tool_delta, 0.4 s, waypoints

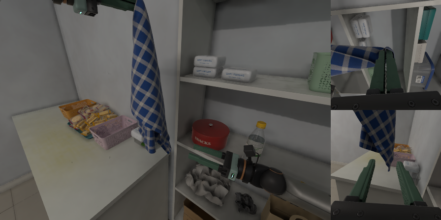R 104 332 383, -87 -3 49, 49 -1 87, 44. L -72 -100 421, 79 8 61, 6 -100 6, 2. Head -5 24. Camera 1337, 0 41 91, 100 0 0

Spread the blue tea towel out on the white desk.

R500500500498501500500 L500500500500499501503 E500501
